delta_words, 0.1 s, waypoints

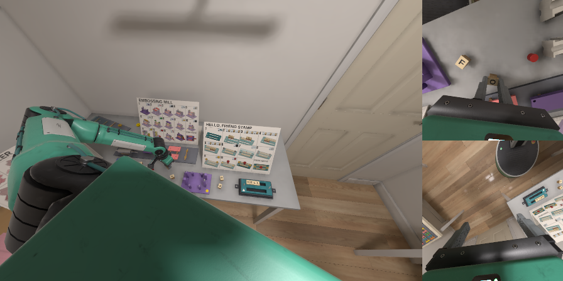R 529 326 37, 0 100 0, -88 0 48, 110. L -271 787 421, 0 100 0, -82 0 57, 23. Base. Head 29 52. Camera 820, 0 78 62, 100 0 0

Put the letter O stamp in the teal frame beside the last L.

R right 0 tipaway 0 L right 1 up 1 near 1 tipaway 0 close 23 B500500500 E498500
